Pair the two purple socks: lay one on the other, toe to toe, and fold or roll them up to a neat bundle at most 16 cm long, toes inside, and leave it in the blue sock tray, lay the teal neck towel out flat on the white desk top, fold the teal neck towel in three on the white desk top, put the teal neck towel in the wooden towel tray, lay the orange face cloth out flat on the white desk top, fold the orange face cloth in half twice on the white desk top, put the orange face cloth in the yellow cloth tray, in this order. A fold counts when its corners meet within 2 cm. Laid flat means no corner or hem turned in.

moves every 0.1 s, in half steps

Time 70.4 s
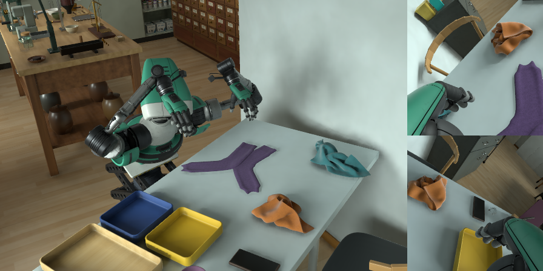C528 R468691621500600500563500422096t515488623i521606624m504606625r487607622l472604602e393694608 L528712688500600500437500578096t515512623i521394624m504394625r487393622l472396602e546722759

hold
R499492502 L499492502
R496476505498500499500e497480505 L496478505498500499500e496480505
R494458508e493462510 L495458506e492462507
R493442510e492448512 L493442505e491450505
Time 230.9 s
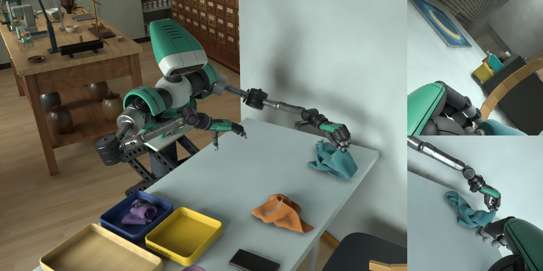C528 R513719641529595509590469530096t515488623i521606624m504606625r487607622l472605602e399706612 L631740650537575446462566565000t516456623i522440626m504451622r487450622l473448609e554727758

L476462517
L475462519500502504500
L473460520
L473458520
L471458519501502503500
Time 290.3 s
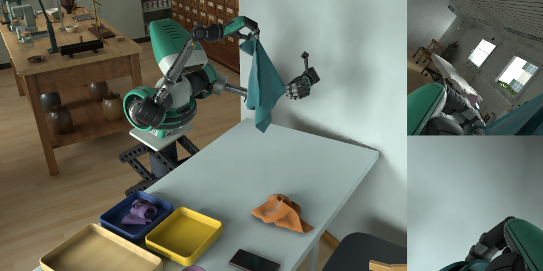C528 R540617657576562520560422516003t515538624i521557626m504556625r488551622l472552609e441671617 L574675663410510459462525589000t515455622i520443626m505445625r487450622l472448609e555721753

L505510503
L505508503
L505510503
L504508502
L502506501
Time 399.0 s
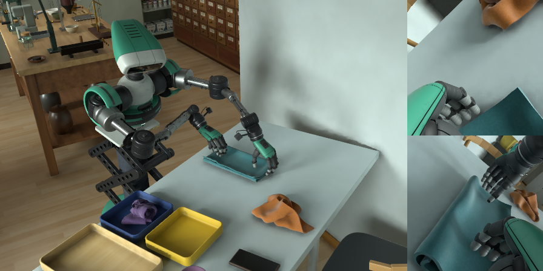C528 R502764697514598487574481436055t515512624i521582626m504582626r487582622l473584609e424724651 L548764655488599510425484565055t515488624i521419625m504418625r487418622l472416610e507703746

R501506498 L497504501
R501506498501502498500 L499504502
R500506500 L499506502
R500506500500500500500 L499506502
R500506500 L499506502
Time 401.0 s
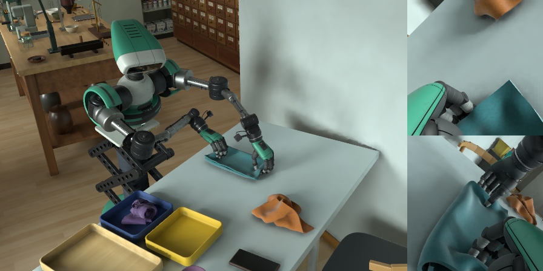C528 R504766695520596483573474437021t516531623i521566624m504568624r487565621l473567610e423724651 L545766657483597515426478564017t516465622i520435624m504432624r487434622l472433610e507704746

R505504494t500506499i500497500m500497500r500498500l499499500 L496504505t501493498i500505499m500503500r500503500l500502500
R505504494498502499500t501512497i500494499m500496499 L496504505502500501500t501489497i500507499m500504500
R505502494t501515495i500492498m500495499r500498500l500498500 L496504505t501489497i500508499m500504500l500502500
R504502495t501514495i500492498m500495499r500498500 L494504504t501489497m500504499r500502500l500502500
R505504494r500498500l500498500 L493504505t501489497i500509498m500505499r500503500l500503500
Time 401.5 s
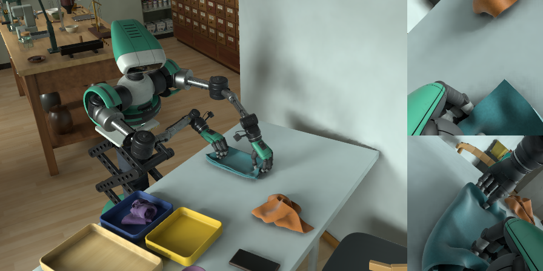C528 R506766694521596482572472437011t515538621i521562624m504565624r487563621l473565610e424724651 L544766658483597515426477564010t516461621i521437624m504435625r487437622l472435610e507704747

R504504495t502511496i499493498m500495499r500498500l500498500 Lt501489496m500505499r500503500l500503500
R504504495t502511496i499493498 L496504505t501488496m500505499r500503500
L496506503i500510497m500505498r500503500l500502500
Ri500493498r500499500l500499500
R502504496t502512496m501496499 Lt501487495m501505498l500502500
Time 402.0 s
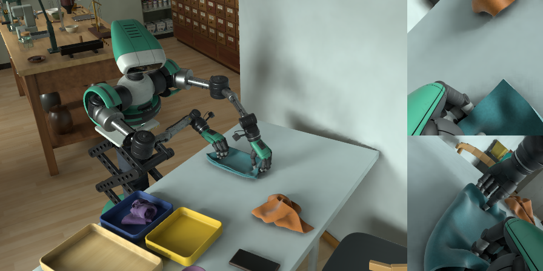C528 R506766693521596481572472437009t515538621i521561624m504564624r487560621l473562609e424724651 L543766659483597515426477564008t516461622i521438625m504437624r487441622l472439610e508704748

hold
Ri500492498r500499500
Rm500495499l500499500 Lm500505499
Rt502512496
Ri499492498r500498500 Li499510497
R501506498t502513496m500495499l500499500 Lr500502499
Rm500494498 Lm500505498
Rt502514495i500491497
Rr500498500l500499500
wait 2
R501498498502500501500 L499498502
R501490498 L499490502
R501482498 L497484501i500510497
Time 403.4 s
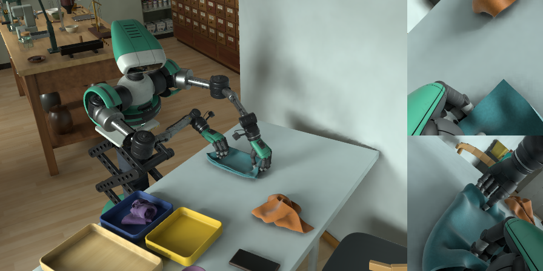C528 R506765693521596482573473437008t515539622i521561624m504563625r487559622l473560609e423724651 L543765659482597516427477564007t516461622i521439625m504438624r487442622l472440610e508703748

R498478499 L497478501i500510497m500505499
R497474501 L496474500l500501500
R497474501500498500500 L496472500t501486495
R497472501 L497472501498500499500i499510497
R497470501 L499470502m501505498r501501500
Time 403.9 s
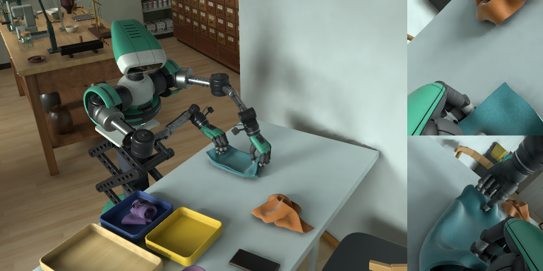C528 R506759693521596482573473437008t515539622i521561624m504563625r487559622l473560609e424722650 L543759659483597515426477564007t516461622i521440625m504438625r487442621l472441610e509701749

R496468503t502514495 L499468502t501485494l500501500
R496468503502500501500e504482495 L499466502i500511497r500502500
R495466502502498501500 L498466504500498500500
R496464500i499490497m500494498l500499500 L498464504
R496462500 L499462502m500506498
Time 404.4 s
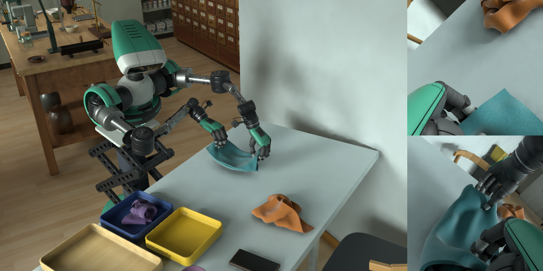C528 R505750693521596483574473438008t515539622i521561625m504563625r487559622l473559609e424719649 L542750660483597514426478563007t516461623i521440625m505439625r487444622l472442610e510698751

R494460499500498500500 L497460501500498500500t501484494l500501500
R493458501r501498499 L497458501i499511496e499476502
R493456501501498503500t502515494m501494498 L497458501r500501500
R494456499501498503500 L498458504501498498500m500506498
R494456499r500498500e500476496 L498458504
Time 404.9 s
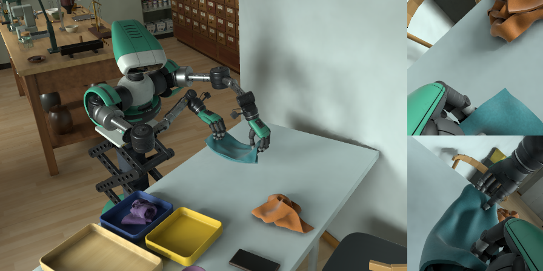C528 R504740693520597484575475439008t515539622i521561625m504562625r488558622l473559609e425715648 L542740660483598514425478562007t516461623i521440625m504439625r487444622l472443610e509693751

R494472499500498500500 L497470501498498499500t501483494
R498486499m500494498 Ll500501500
hold
Lt501483493i499512496m500507497r500502500
Rl500499500
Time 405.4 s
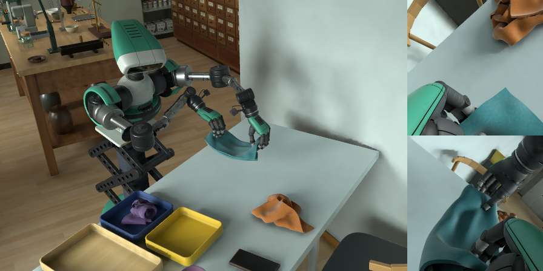C528 R503737693520597484575475440008t515539622i521561625m504562625r487558622l473559609e424713648 L542738660483598513424479562006t516461623i521440625m504439625r487445622l472443610e509691751

hold
hold
hold
hold
B500495500
B500485501
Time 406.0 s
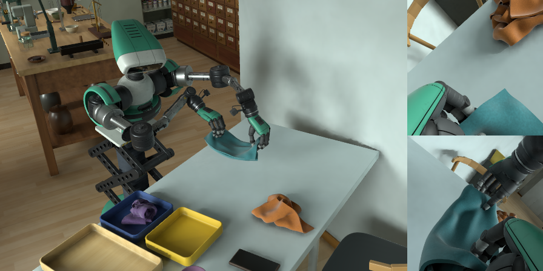C528 R503737693520597484575475440008t515539622i521561625m504562625r487558622l473558609e424713647 L542738660483598513424479562006t516461623i521440626m504439625r487445622l472444610e509691751

B500473501
R494498495 B500463502
B500453502
B501445503
B501438502
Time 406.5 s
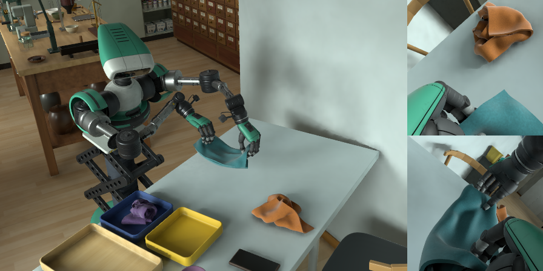C528 R489737676520597484576474440008t515539622i521561625m504562625r487558622l473558609e413713632 L528738644483598513424479561006t516461623i521440626m504439625r487445622l472444610e497691737

B501432503
B500428503
B500426503
B500426503
B501428503
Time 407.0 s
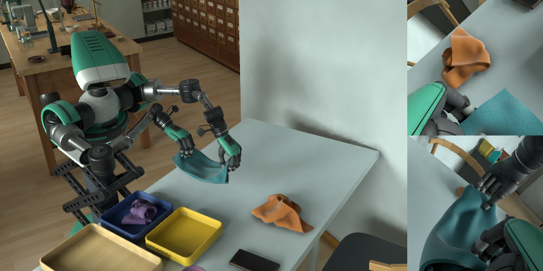C528 R467737649520597485576474441008t515539622i521561625m504562625r487558622l473558609e391713605 L506737617483598513423479560006t516461623i521440626m504439625r487445622l472444610e474691710

B501432503
B501438502
B500445503
B500454502
B500463502
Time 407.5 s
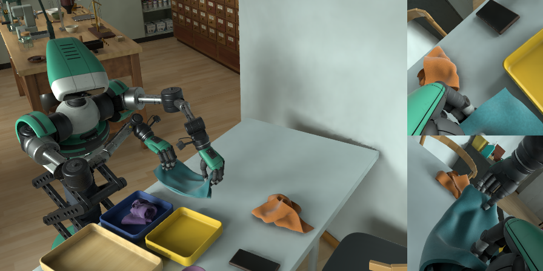C528 R450737628521597485577474441008t515539622i521561625m504562625r487558622l473558609e374713582 L489737596483598513423479560006t516461623i521440626m504439625r487445622l472444610e456691688

B501474501
B500485501
hold
hold
B500499500
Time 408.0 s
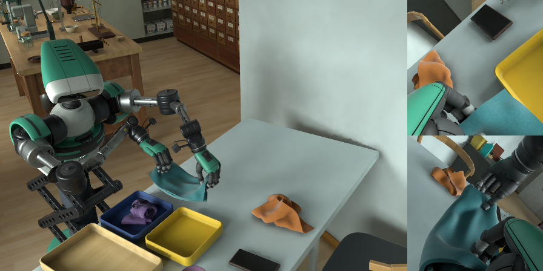C528 R447737624521597485577474442008t515539622i521561625m504562625r487558622l473558609e370713577 L487738593483598513422479559006t516461623i521440626m504439625r487445622l472444610e452691683

B500497500
B500495500
B500495500
B500494500
B500493500
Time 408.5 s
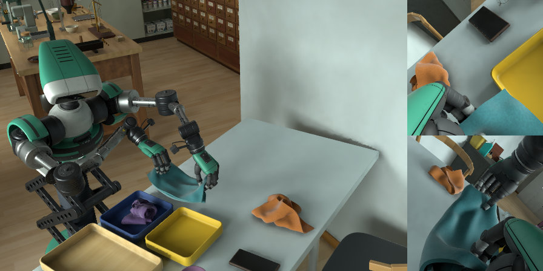C528 R446737622521597485577474442008t515539622i521561625m504562625r487558622l473558609e368713575 L485738591483598513423479560006t516461623i521440626m504439625r487445622l472444610e450691681

B500492500
B500491501
B500490501
B500489501
B500490500
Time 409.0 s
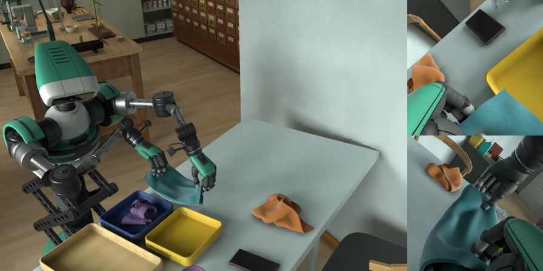C528 R443737619521597485577475442008t515539622i521561625m504562625r487558622l473558609e366713571 L482738587483598513422479559006t516461623i521440626m504439625r487445622l472444610e447691678

B501489500
B500489500
B500488501
B500488500
B501488500
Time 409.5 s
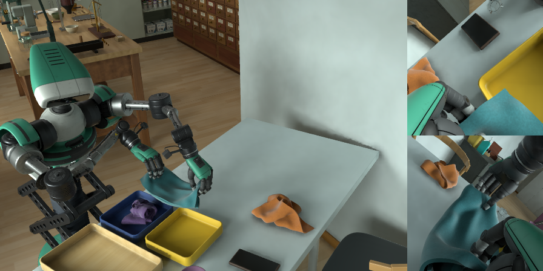C528 R439737614521597485577474442008t515539622i521561625m504562625r487558622l473558609e363713567 L479737583483598513422479559006t516461623i521440626m504439625r487445622l472444610e444691673

L500500500 B500489500
B500489501
B500489501
B500489501
B500490500
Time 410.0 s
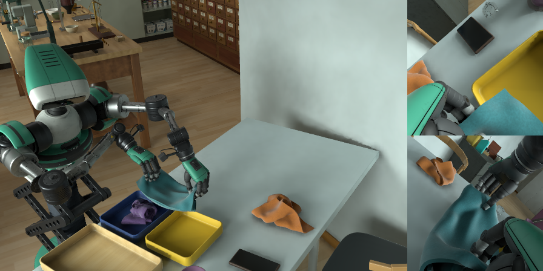C528 R436737610521597485577475442008t515539622i521561625m504562625r487558622l473558609e359713563 L476738579483598513422479559006t516461623i521440626m504439625r487445622l472444610e441691669

B500491500
B500492500
B500493501
B500493501
B500494500
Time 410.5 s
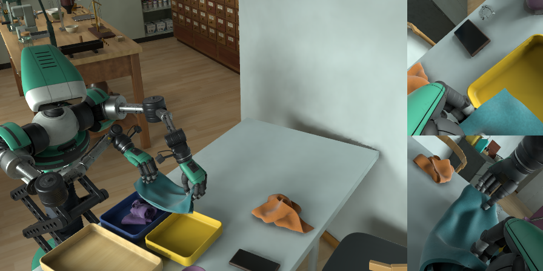C528 R434737607521597485578475442008t515539622i521561625m504562625r487558622l473558609e357713560 L474738576483598513422479559006t516461623i521440626m504439625r487445622l472444610e438691666

B500495500
B500497500
hold
hold
hold
B500499500
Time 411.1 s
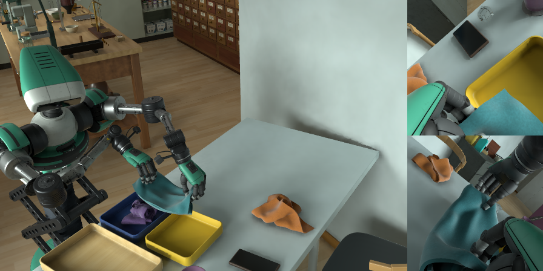C528 R433737606521597485577475442008t515539622i521561625m504562625r487558622l473558609e356713558 L473738575483598513422479559006t516461623i521440626m504439625r487445622l472444610e437691665

hold
B500498500
Ll500501500
B500498500
B500498500
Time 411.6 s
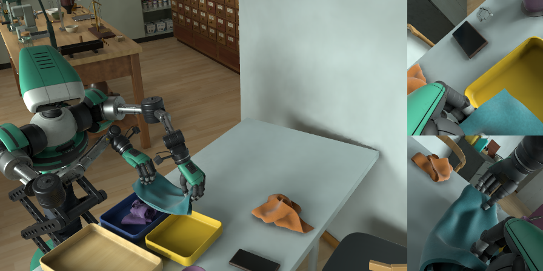C528 R433737606521597485577475442008t515539622i521561625m504562625r487558622l473558609e356713558 L472738574483598513422479559006t516461623i521440626m504439625r487445622l472444610e437691664

B500497500
B500497500
B500496500
B500496500
B500496500
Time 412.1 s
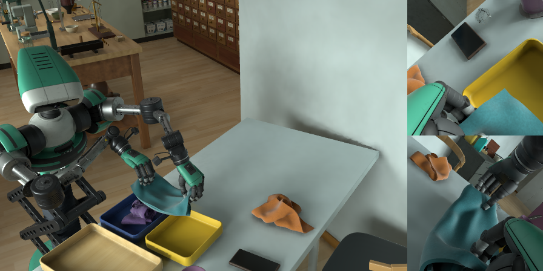C528 R432737604521597485577475442008t515539622i521561625m504562625r487558622l473558609e355713557 L471738573483598513422479559006t515461623i521440626m504439625r487445622l472444610e436691663

B500496500
B500495501
B500495501
B500495500
B500495500
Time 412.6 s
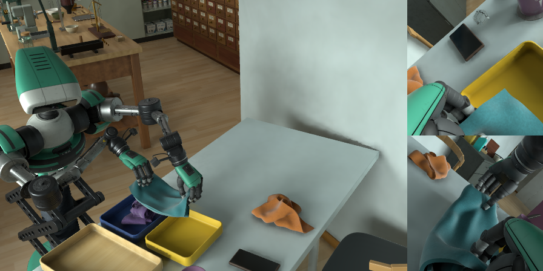C528 R430737602521597485578475442008t515539622i521561625m504562625r487558622l473558609e353713555 L470738571483598513422479559006t515461623i521440626m504439625r487445622l472444610e434691662

B500494500
B500494500
B500494500
B500494501
B500494501
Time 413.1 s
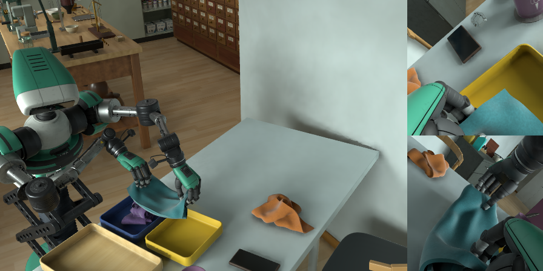C528 R429737600521597485578475442008t515539622i521561625m504562625r487558622l473558609e352713552 L468738569483598513422479559006t515461623i521440626m504439625r487445622l472444610e433691659

B500494500
B500494500
B500494500
B500495500
B500495500
